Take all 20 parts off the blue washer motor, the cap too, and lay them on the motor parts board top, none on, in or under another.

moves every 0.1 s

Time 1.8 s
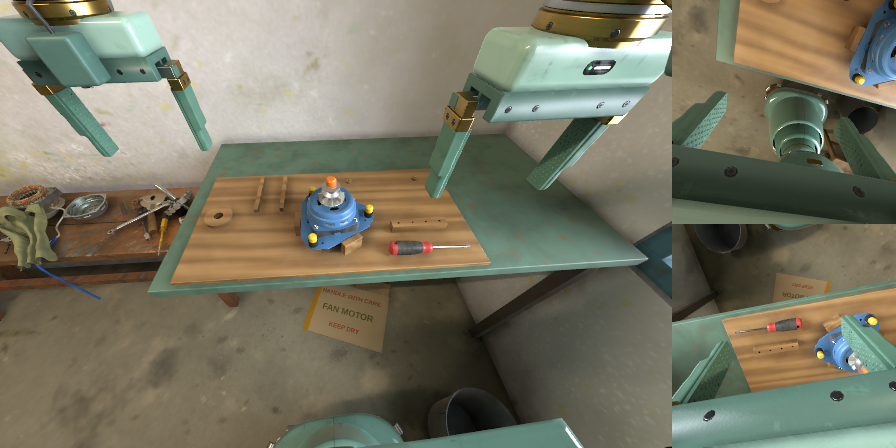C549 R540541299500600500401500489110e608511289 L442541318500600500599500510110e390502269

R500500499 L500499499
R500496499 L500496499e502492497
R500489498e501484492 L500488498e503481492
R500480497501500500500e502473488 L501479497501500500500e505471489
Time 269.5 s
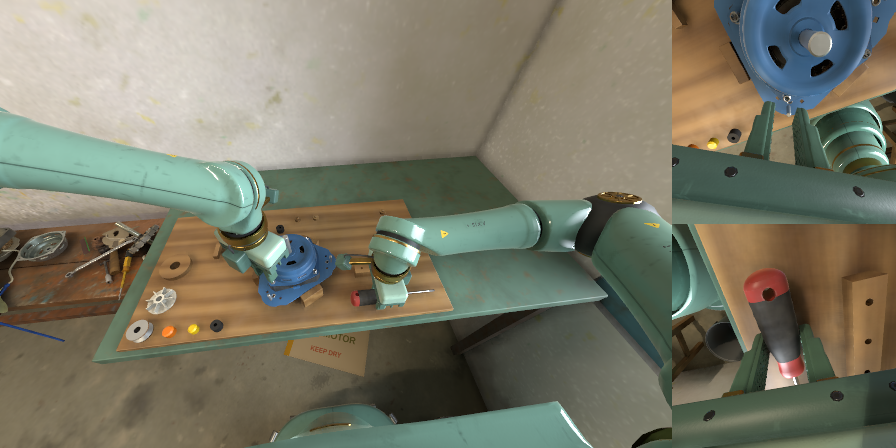C549 R524628303500600500488500599031e596561301 L466604305500600500587500450020e401520288

R500498500500500500513 L502519500500499500500
R501491499500500500500 L501520501
R501481499 L500514500
R500470501 L500507499
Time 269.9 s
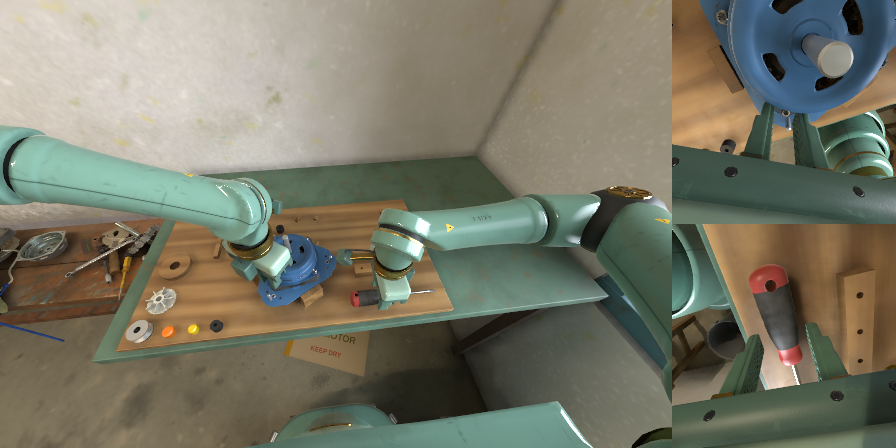C549 R524623303500600500489500599044e596559302 L466612305500600500587500451020e402525289

R501464503500501500476 L500502499500500500480
R502467507500506500500
R503474511500512500500
R503478515500516500500
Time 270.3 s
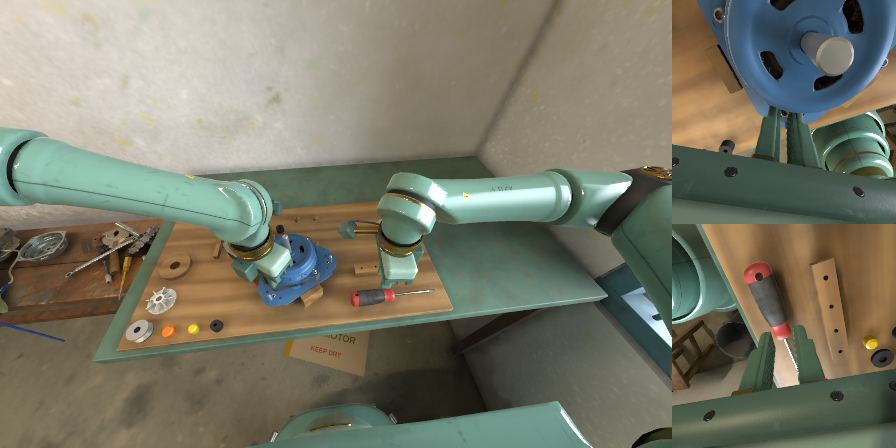C549 R525609308499600500501500600020e597552303 L466612305500600499587500451008e402526290

R503479517500516500500
R503479517499515499500
R503480517500515499500
R502484513500512500500
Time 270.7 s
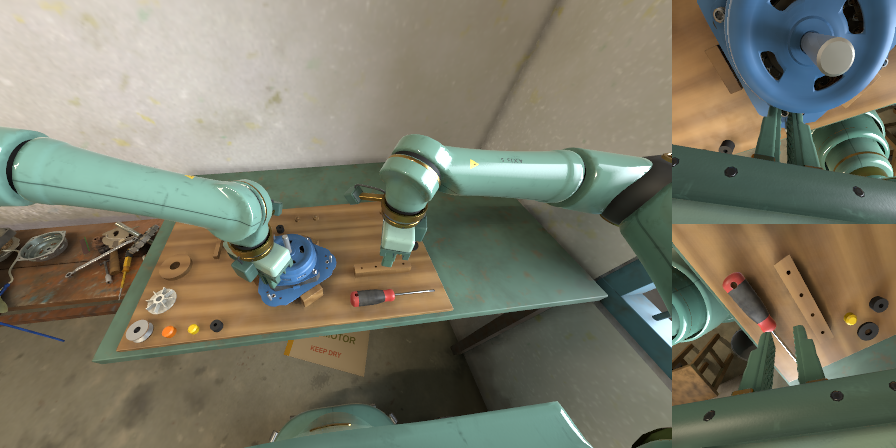C549 R526601315500600500524500597020e598547303 L466612305500600499587500451008e402526290

R502489508500508500500
R501494504
hold
hold
hold
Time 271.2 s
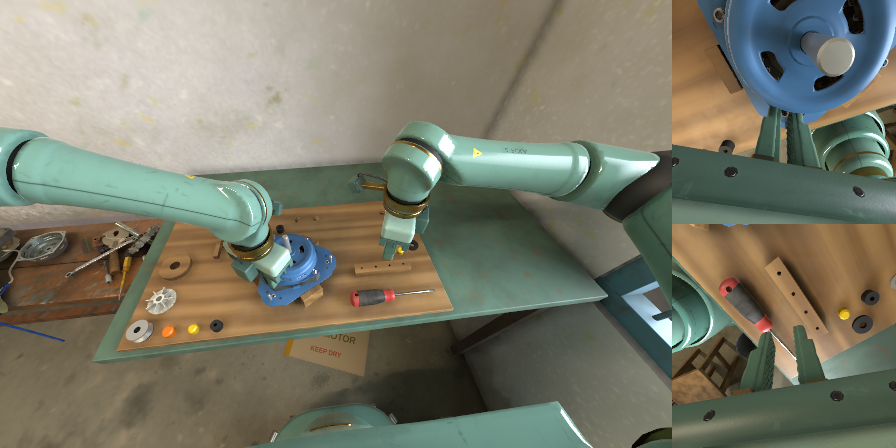C549 R527599316500600500528500596020e598546303 L466612305500600499587500451008e402526290

L500499500501496500500
L500499500501489500500
L500500500500485500500
L500500500500483500500
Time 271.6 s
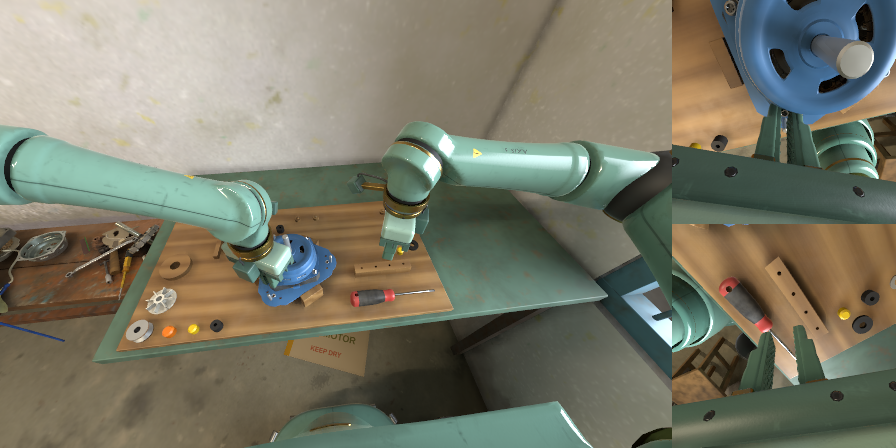C549 R527599316500600500528500596020e598546303 L466612305500600500592500461008e402525290

L501498500500486500500
L500496500
L500495500
hold
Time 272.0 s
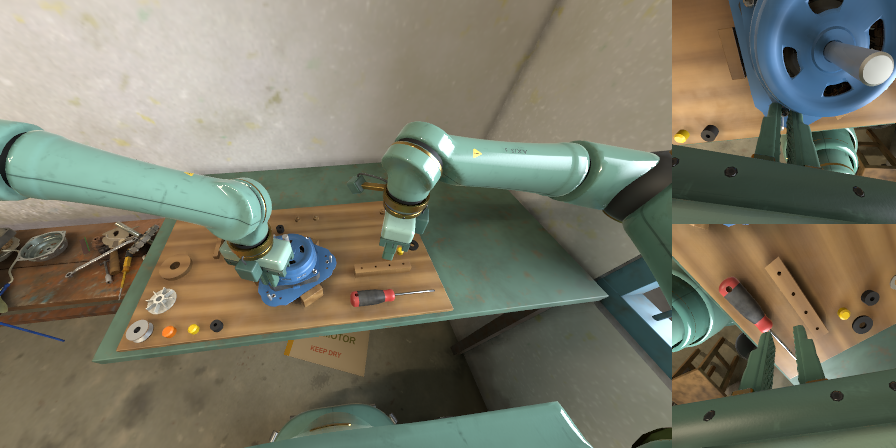C549 R527599316500600500528500596020e598546303 L466611305500600499597500475008e403523289

hold
hold
hold
L500489500
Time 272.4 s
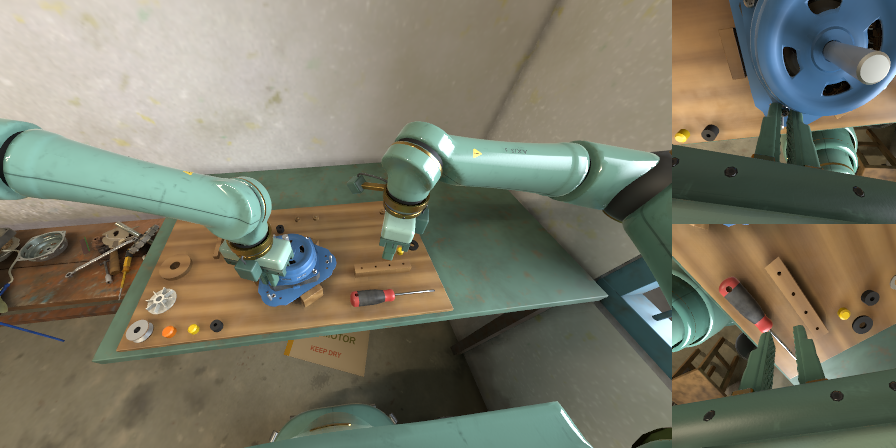C549 R527599316500600500528500596020e598546303 L466611305500600499597500475008e403523289

L500477500
L499469500
L497467502499499500500
L490475508497497501500
